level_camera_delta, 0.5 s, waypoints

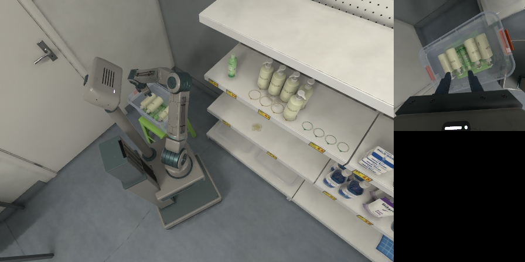R -427 1074 879, 2 96 27, 50 23 -83, 41. Base. Camera 1890, -8 88 46, 100 9 0

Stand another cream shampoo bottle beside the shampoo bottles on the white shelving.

R404547514489463472500 B500500500
